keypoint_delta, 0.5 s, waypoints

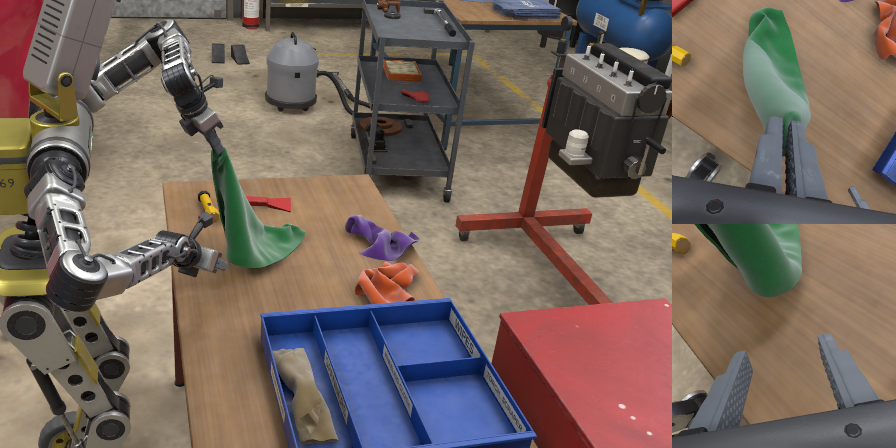R -219 985 1539, 29 62 73, 93 1 -37, 54. L -227 772 1716, 37 88 29, 61 1 -79, 5. Base. Camera 1130, 4 49 87, 100 -7 0

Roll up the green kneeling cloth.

R491503480488500498484499512 L481503469503497506494497511 B500500500
